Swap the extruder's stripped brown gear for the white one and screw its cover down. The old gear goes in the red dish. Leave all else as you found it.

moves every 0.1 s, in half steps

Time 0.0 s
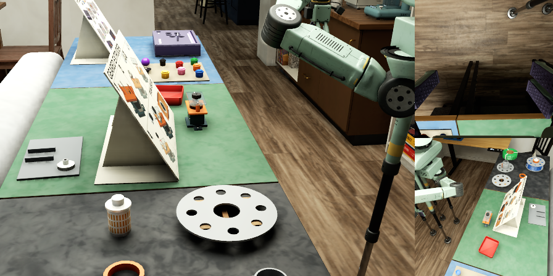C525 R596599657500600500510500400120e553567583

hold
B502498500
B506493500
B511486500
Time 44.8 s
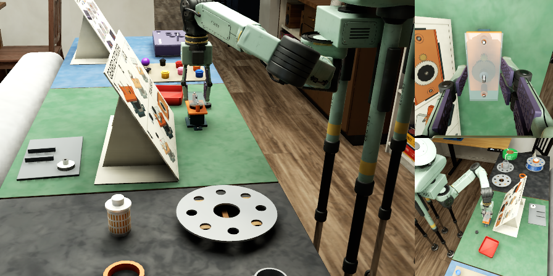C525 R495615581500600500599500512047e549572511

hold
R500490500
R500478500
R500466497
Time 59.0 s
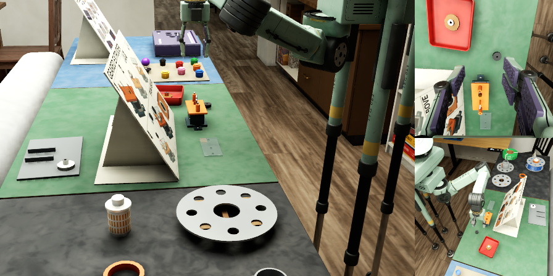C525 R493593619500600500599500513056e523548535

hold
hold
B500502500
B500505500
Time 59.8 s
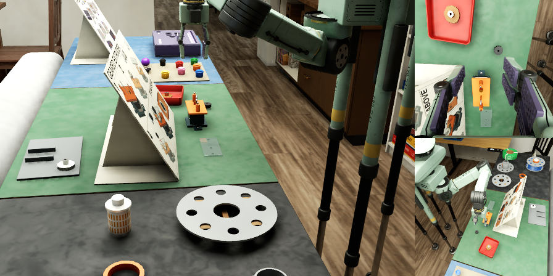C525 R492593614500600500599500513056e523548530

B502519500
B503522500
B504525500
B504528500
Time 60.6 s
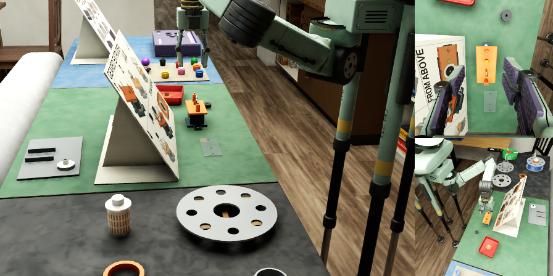C525 R491593589500600500599500513056e522548507

B505538500
B506541500
B506542499
B506543499
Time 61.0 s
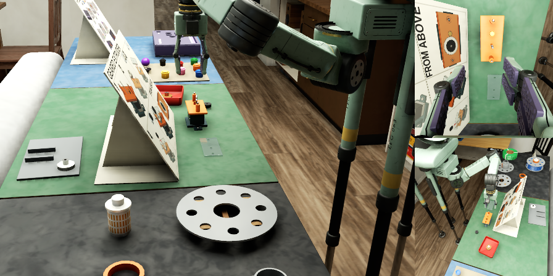C525 R491593571500600500599500513056e521548490

B506544500
B506544500
B506545500
B506545500
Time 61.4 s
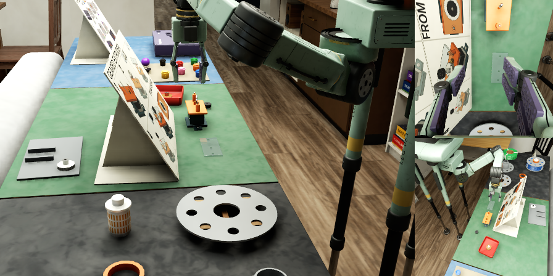C525 R490593554500600500599500513056e521548470

B506545500
B507546500
B507546500
B506545500
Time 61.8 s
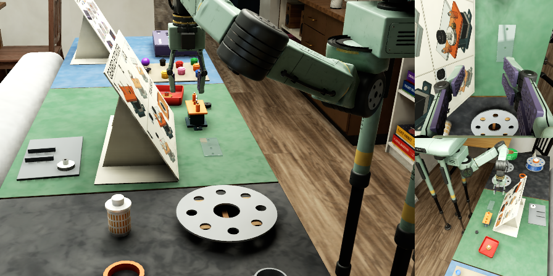C525 R489593532500600500599500513056e520548451

B506545500
B506544500
B506543500
B506542500
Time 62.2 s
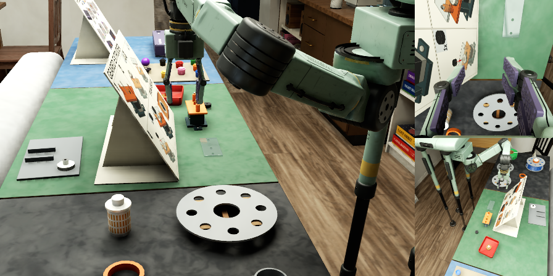C525 R488593515500600500599500513056e519548431

B505540500
B505538499
B505536499
B505534500
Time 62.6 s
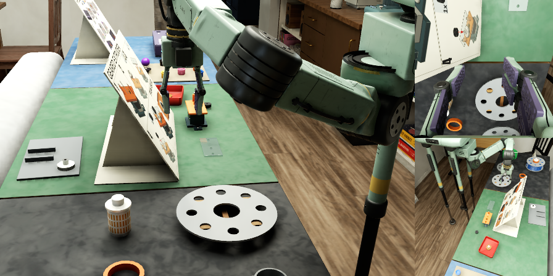C525 R488593499500600500599500513056e518548415

B504532500
B504530500
B504527500
B504524500
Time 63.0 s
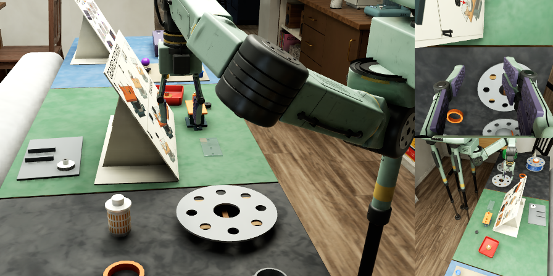C525 R487593484500600500599500513056e518548402

B503522500
B503520500
B502517500
B502513500
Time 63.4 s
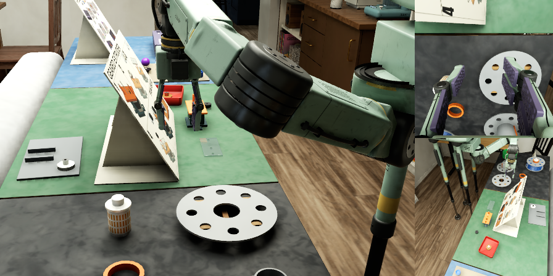C525 R487593476500600500599500513056e517548393

B501510500
B501507500
B500504500
B502503500
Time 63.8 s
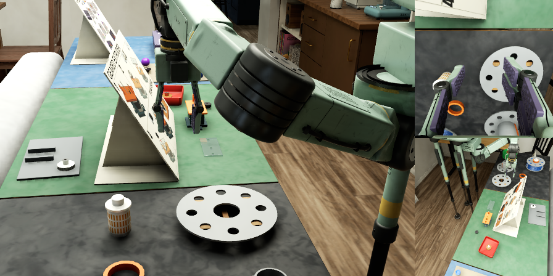C525 R487593473500600500599500513056e517548390

B507506500
B516513500
B526521500
B535528500
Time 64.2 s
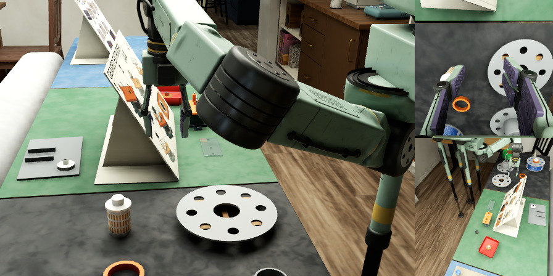C525 R480593466500600500599500513056e511548384

B541533500
B545537500
B547539500
B548539499
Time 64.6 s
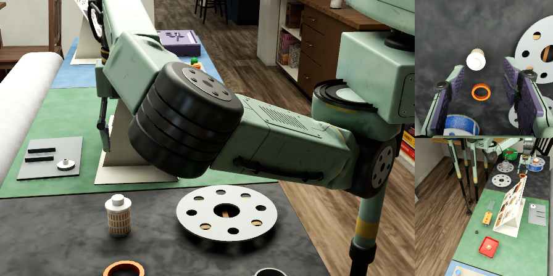C525 R464593451500600500599500513056e494548367

B546537499
B541533500
B535529500
B528523500
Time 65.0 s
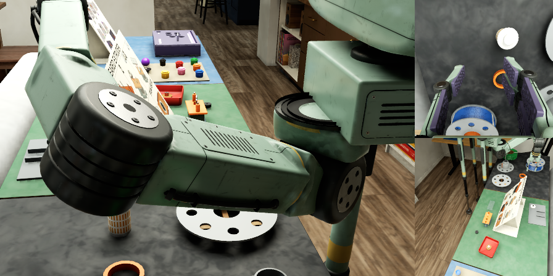C525 R446593433500600500599500512056e477548350

B519516500
B510508500
hold
hold
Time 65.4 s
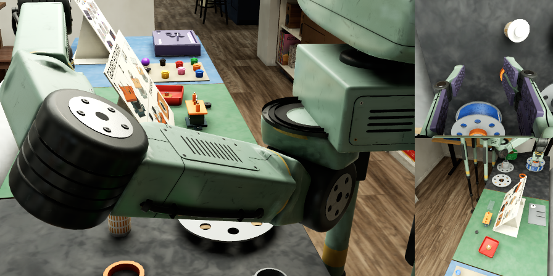C525 R442593429500600500599500512056e472548346

hold
hold
R497500502500500500497
R486500515
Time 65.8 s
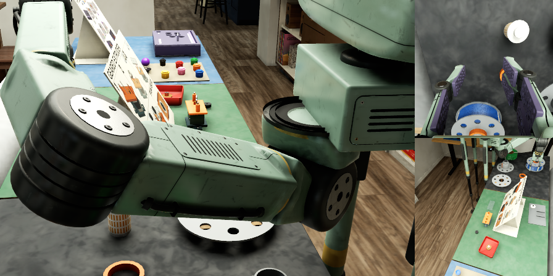C525 R442593430500600500599500512053e472548346

R472502533
R455506557
R446508579
R447512590
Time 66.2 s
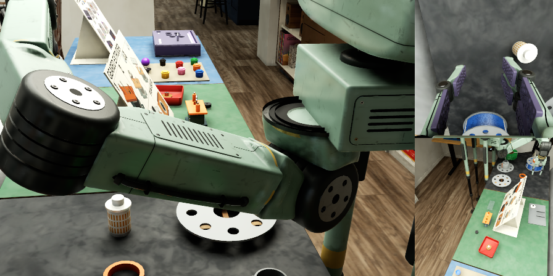C525 R432594444501600500599499513053e464548358

R449514593
R455518594
R458522599
R465528599
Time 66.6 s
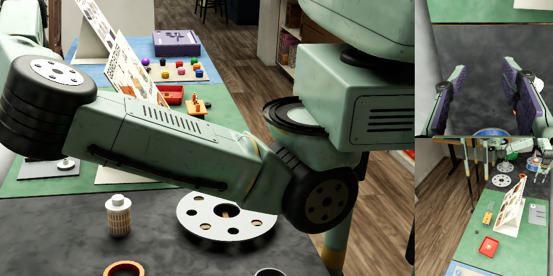C525 R422599464501600500599499513053e455549378

R468530599
R472536602
R478540600
R483548599
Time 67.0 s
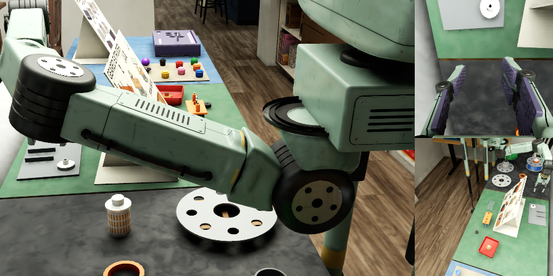C525 R417606486501600500599499512053e450554400

R487556595
R498564586501498502500
R505568573
R507560551
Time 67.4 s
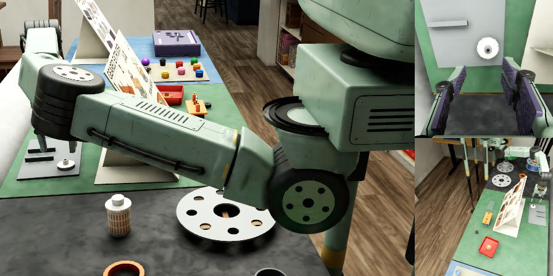C525 R417620503501600499599499513053e450562418

R508546531
R506524515
hold
hold
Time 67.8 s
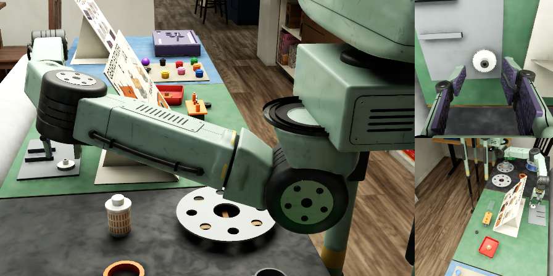C525 R417624506500600500599500513053e450565421

hold
R501518504
R501532509
R502536506
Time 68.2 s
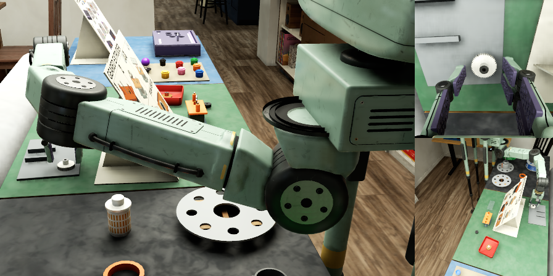C525 R418629507500600500599500513053e449567422

R501528502500500500478
R500516500
hold
hold
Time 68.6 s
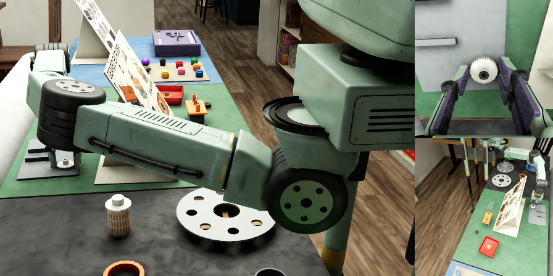C525 R418632507500600500599500513039e449569422

hold
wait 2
R500500500500500500492
hold
hold
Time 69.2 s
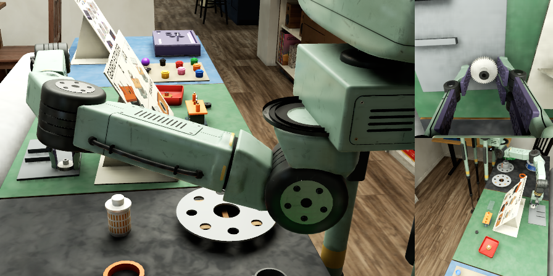C525 R418632507500600500599500513038e449569422

R500486500
R499472498
R497462492
R493456483
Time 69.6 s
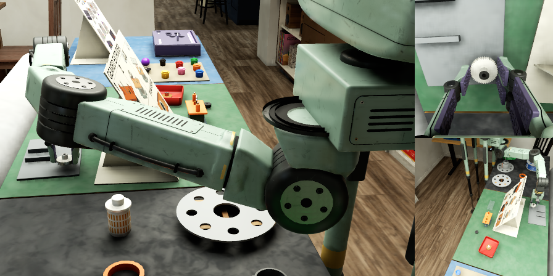C525 R417627506500600500599500513038e449567421

R489442464
R488432442
R491430423
R498438412
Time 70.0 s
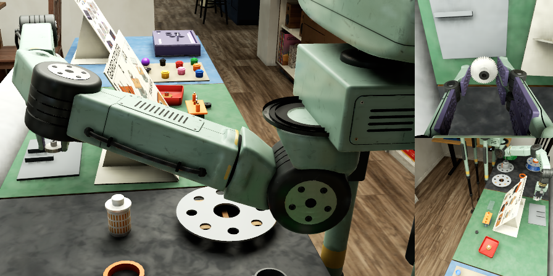C525 R415613495500600500599500513038e449559411

R504446403
R512456400
R518464398
R525468401
